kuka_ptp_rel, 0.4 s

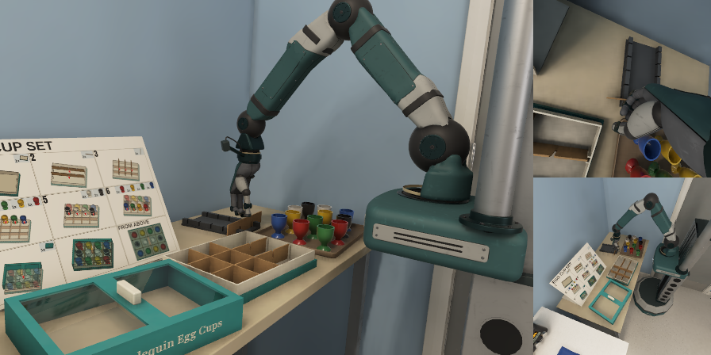R joints 2 33 108 39 28, 507 17 77, -52 29 -80, 70 -39 -60, 8, tips 15 41 124, 22 62 105, 5 65 109. Torso joints 618. Base. Camera -95 908 354, 52 -84 -16, -84 -53 6

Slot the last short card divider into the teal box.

PTP_REL {A1 3.07, A2 3.77, A3 -7.27, A4 3.48, A5 -19.22}
GRIP(7.6)
